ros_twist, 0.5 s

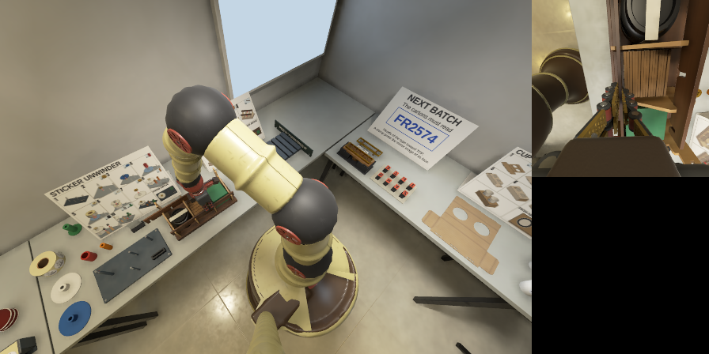R 477 132 107, 0 0 -100, 100 -2 0, 5. Camera 30 151 977, 39 -33 -86, -63 -77 0

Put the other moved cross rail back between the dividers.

twist: {linear: {x: 0.000, y: 0.000, z: 0.000}, angular: {x: 0.00, y: 0.00, z: 0.00}}
gripper: {position: 0.020}
